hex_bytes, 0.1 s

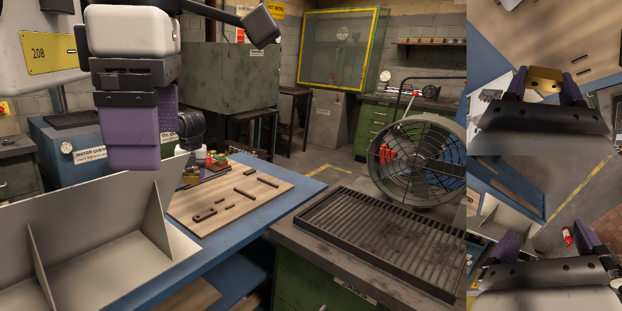R -77 81 255, 0 100 0, 5 0 -100, 94. L -123 400 819, 0 100 0, 100 0 7, 56. Base. Camera 510, 1 37 93, 100 -3 0

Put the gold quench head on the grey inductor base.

80080080080080080000084A7DF8037FF7FE71082D800800800
